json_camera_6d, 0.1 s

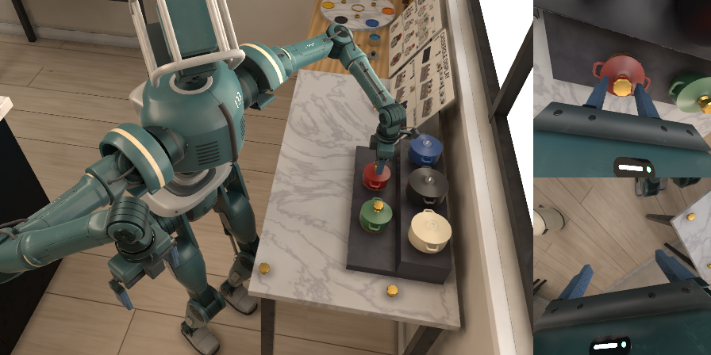R -230 207 930, -1 66 75, 63 -58 52, 110. L 361 -41 1506, 0 66 75, -16 74 -65, 46. Base. Camera 1216, 1 -66 -75
{"right": {"position": [-0.230, 0.207, 0.930], "rotation": [-0.778, -0.476, 0.410, 0.629, -0.581, 0.517], "gripper": 0.110}, "left": {"position": [0.361, -0.041, 1.506], "rotation": [0.988, 0.120, -0.099, -0.156, 0.742, -0.652], "gripper": 0.046}, "base": [0.000, 0.000, 0.000]}

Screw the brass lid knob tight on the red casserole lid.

{"right": {"position": [-0.230, 0.207, 0.930], "rotation": [-0.778, -0.476, 0.410, 0.629, -0.581, 0.517], "gripper": 0.110}, "left": {"position": [0.361, -0.041, 1.506], "rotation": [0.958, -0.211, 0.193, 0.286, 0.722, -0.630], "gripper": 0.046}, "base": [0.000, 0.000, 0.000]}
